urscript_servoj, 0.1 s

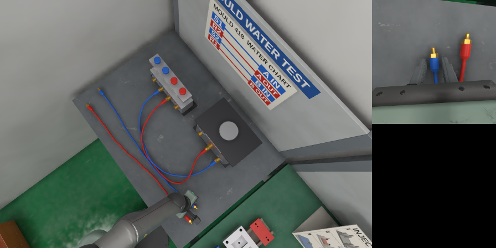R joints -24 31 -35 122 -6 27 95, 468 -114 22, 3 -35 -94, -99 9 -7, 29. Torso joints 446. Camera 579 -2 1137, 17 10 -98, 55 -84 1
servoj([-0.4246, 0.5422, -0.6080, 2.1339, -0.1083, 0.4781, 1.6628])
rq_move(187)
set_torso([0.446])

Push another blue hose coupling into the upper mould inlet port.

servoj([-0.4197, 0.5531, -0.6025, 2.1361, -0.1036, 0.4638, 1.6625])
